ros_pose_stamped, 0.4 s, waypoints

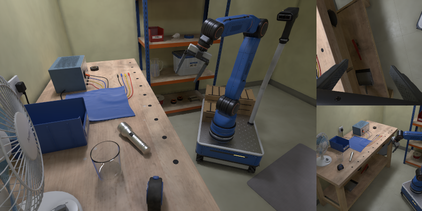R 605 -383 949, 13 -40 -91, -9 91 -41, 110. Camera 1539 -273 1324, -81 -25 -53, -28 96 -1
pose: {position: {x: 0.6050, y: -0.3828, z: 0.9493}, orientation: {x: -0.059, y: 0.975, z: -0.206, w: 0.052}}
gripper: {position: 0.1100}

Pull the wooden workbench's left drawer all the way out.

pose: {position: {x: 0.7171, y: -0.3618, z: 0.8952}, orientation: {x: -0.099, y: 0.925, z: -0.352, w: 0.100}}
gripper: {position: 0.1030}
